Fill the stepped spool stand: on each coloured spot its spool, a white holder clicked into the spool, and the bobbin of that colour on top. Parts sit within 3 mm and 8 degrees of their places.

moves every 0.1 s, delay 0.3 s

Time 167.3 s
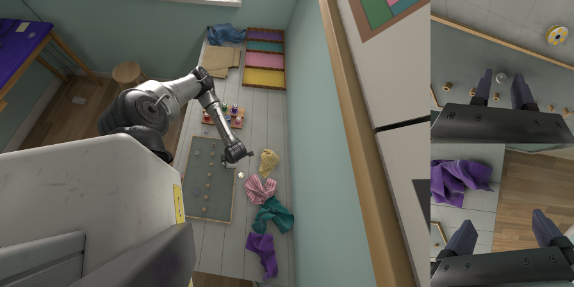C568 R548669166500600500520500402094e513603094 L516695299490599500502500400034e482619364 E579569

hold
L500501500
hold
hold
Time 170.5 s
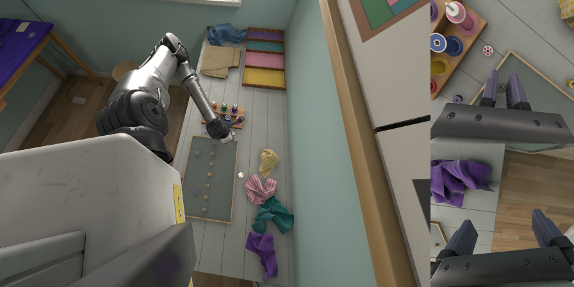C568 R548669166500600500520500402094e513603094 L520678339545586525538507408018e455593379 E579569

L502496542505492485500
L501499540505492485500
L501502535505492486500
L501505523503494490500
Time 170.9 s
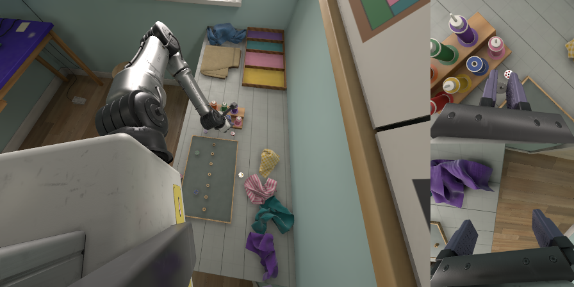C568 R548669166500600500520500402094e513603094 L520676354558574536549504413018e450587381 E579569

L501505512502496494500
L500504505
Le504500500
hold
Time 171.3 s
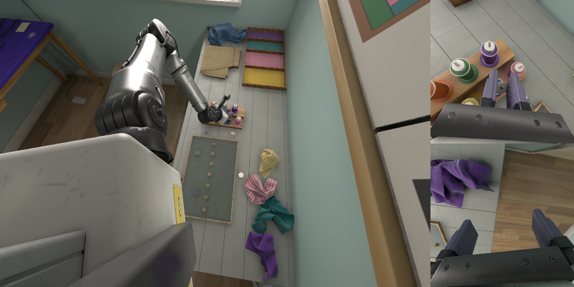C568 R548669166500600500520500402094e513603094 L521677367565561545558499418018e449588380 E579569

hold
hold
L499504499
L499507500
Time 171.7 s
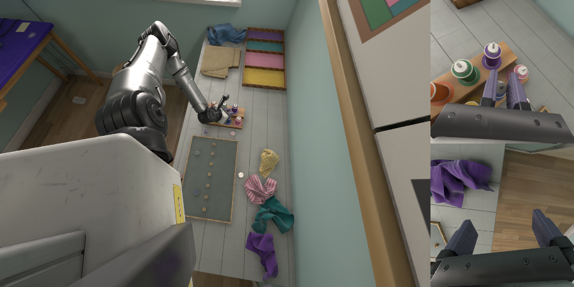C568 R550670166500600500521500402094e516603095 L522678368565559547559499419018e450588380 E579569

L499509500
L499509500
L500509500
L499510499
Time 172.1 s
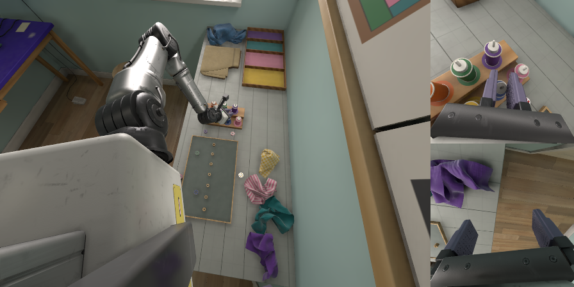C568 R550670166500600500521500402094e516603095 L521680368565560547559499419018e450590380 E579569

L498509500
L498508500
hold
hold
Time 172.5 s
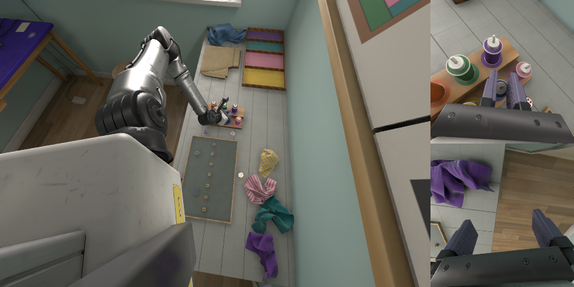C568 R550670167500600500521500402094e516603095 L521683368565559547559499419018e451593379 E579569

L498499500
L498494500
L500493500
hold
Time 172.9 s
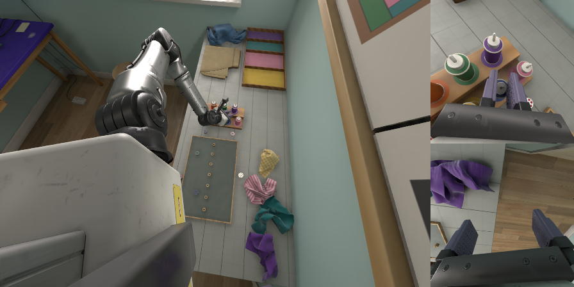C568 R550670166500600500521500402094e516603095 L521683368565559547559499419018e451592379 E579569

hold
hold
L499504500
L499507500500500500516
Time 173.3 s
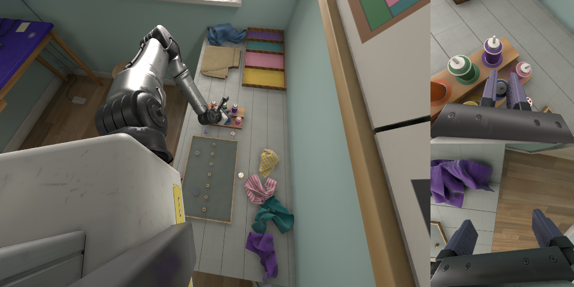C568 R550669166500600500521500402094e516603095 L521681368565560547559499419018e451591379 E579569

L500506500
L500502500
hold
hold
hold
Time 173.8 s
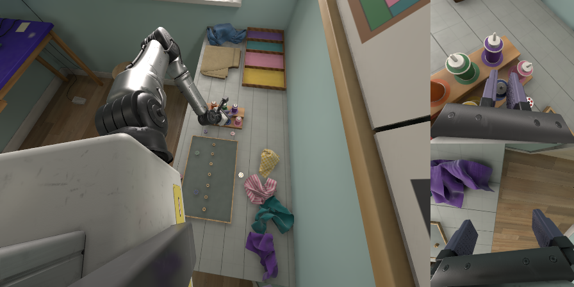C568 R550670166500600500521500402094e516603095 L521683368565559547559499419020e451592379 E579569

hold
hold
L500492500
L499484498500501500505
L492482491499504505500
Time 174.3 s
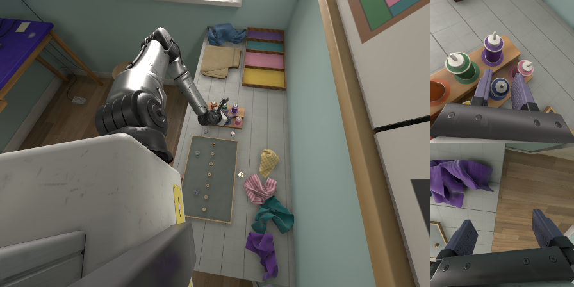C568 R550670166500600500521500402094e516603095 L521683368565560547559499419034e451592379 E579569

L483487481497507510500
L476494472496509513500
L472499467496510515500
L471501466496511516500
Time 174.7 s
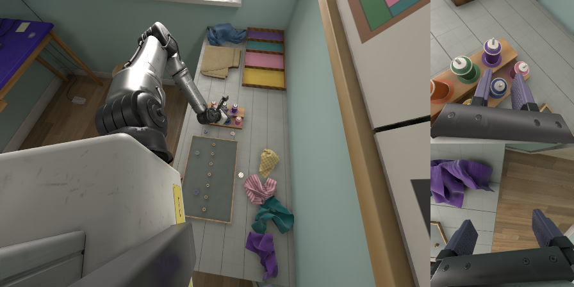C568 R550670166500600500521500402094e516603095 L519677365564563544556501417038e448586381 E579569

L471502466496511516500
L471504466495511516500
L471506466495511516500
L470507466495511515500
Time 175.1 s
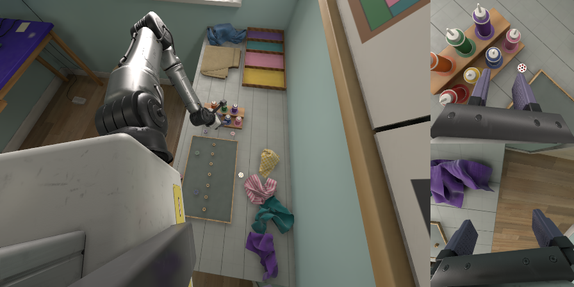C568 R550670166500600500521500402094e516603095 L507677352554578531542507410039e446581381 E579569

L470508466495511515500
L470509467495511516500
L471510468496511516500
L471512468496511516500
